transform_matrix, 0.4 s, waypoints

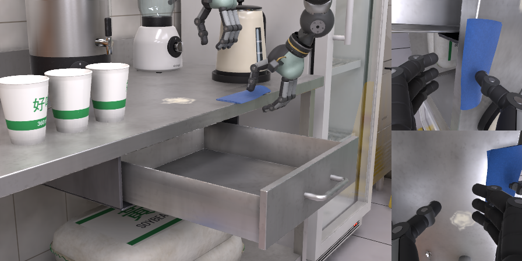R 543 -370 958, 8 -8 -99, -70 70 -11, 44, tips 0 -32 145, 23 30 146, 0 30 147, -23 30 146. L 443 -249 831, 42 -41 -81, 58 -57 59, 53, tips 0 36 145, 23 -34 147, 0 -34 147, -23 -34 147. Camera 801 1039 1090, -14 -96 -25, -99 15 0
right matrix: -0.705 -0.704 0.083 0.543 -0.709 0.701 -0.080 -0.370 -0.002 -0.115 -0.993 0.958; gripper: 0.044; thumb: 0.000 -0.032 0.145; index: 0.023 0.030 0.146; middle: 0.000 0.030 0.147; ring: -0.023 0.030 0.146
left matrix: 0.703 0.578 0.415 0.443 0.711 -0.568 -0.414 -0.249 -0.004 0.587 -0.810 0.831; gripper: 0.053; thumb: 0.000 0.036 0.145; index: 0.023 -0.034 0.147; middle: 0.000 -0.034 0.147; ring: -0.023 -0.034 0.147

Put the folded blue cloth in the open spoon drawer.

right matrix: -0.705 -0.704 0.082 0.543 -0.709 0.701 -0.080 -0.370 -0.001 -0.115 -0.993 0.958; index: 0.023 0.030 0.147
left matrix: 0.703 0.578 0.415 0.466 0.712 -0.567 -0.414 -0.274 -0.004 0.587 -0.810 0.827; gripper: 0.040; thumb: 0.000 0.029 0.145; index: 0.023 -0.027 0.147; middle: 0.000 -0.027 0.147; ring: -0.023 -0.027 0.147
